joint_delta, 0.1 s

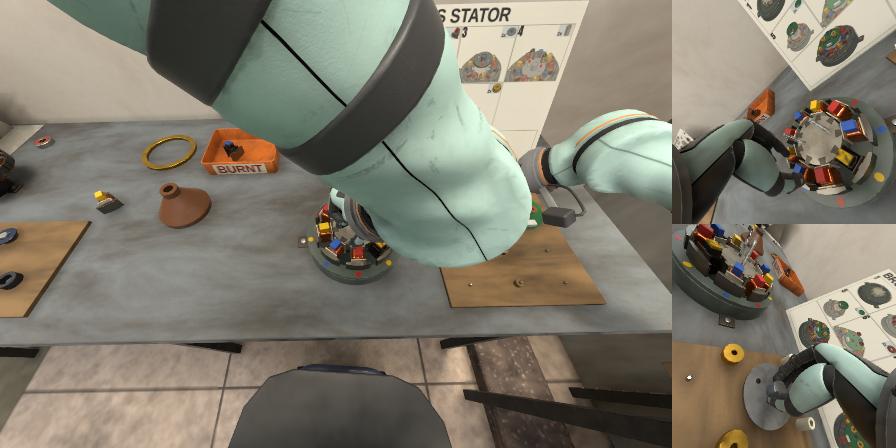R joints 63 86 -43 122 107 -62 20, 496 -223 877, 0 0 -100, 65 76 0, 12, tips 13 27 104, 19 51 105, 5 52 105. L joints 164 25 -114 118 138 -84 157, 384 2 945, -8 10 -99, -85 -53 2, 15, tips 13 -20 105, 13 -59 105, 6 -36 60. Torso joints 137. Base. Head 3 41. Camera 215 3 1230, 54 5 -84, 6 -100 -2

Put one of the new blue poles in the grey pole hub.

R500500500500500500500488t502515495i499492497m501494498 L461554550553352539413501t500500500i500500500m499500501 B500500500 E500500
